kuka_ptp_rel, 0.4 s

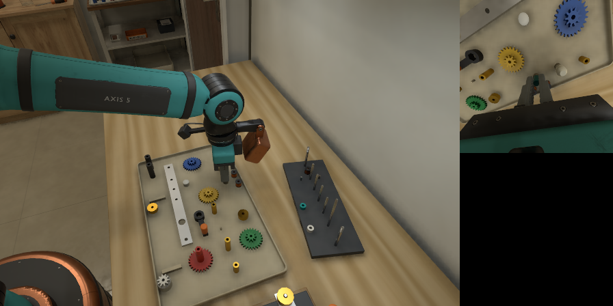R joints -12 10 101 0 69 17, 729 138 835, 0 0 -100, 9 100 0, 12. Camera 674 -363 1381, 10 72 -69, 98 -18 -4

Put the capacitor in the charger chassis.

PTP_REL {A1 1.78, A2 1.14, A3 -5.27, A4 -0.03, A5 4.25, A6 -2.27}
GRIP(0.0)
